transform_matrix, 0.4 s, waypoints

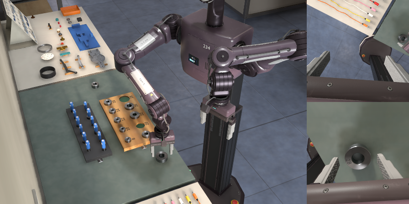R 395 17 26, -1 0 -100, 82 -57 0, 76. L 428 324 400, 0 0 -100, 0 -100 0, 110. Base. Camera 1320 921 1350, -55 -56 -62, -71 70 -1
right matrix: 0.573 0.820 -0.006 0.395 0.820 -0.573 -0.002 0.017 -0.005 -0.004 -1.000 0.026; gripper: 0.076
left matrix: 1.000 0.000 -0.002 0.428 0.000 -1.000 0.000 0.324 -0.002 0.000 -1.000 0.400; gripper: 0.110
base: 0.000 0.000 0.000

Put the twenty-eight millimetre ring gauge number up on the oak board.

right matrix: 0.574 0.819 0.001 0.395 0.819 -0.574 0.001 0.017 0.002 0.000 -1.000 0.004; gripper: 0.068
left matrix: 1.000 0.000 -0.002 0.428 0.000 -1.000 0.002 0.323 -0.002 -0.002 -1.000 0.400
base: 0.000 0.001 0.000
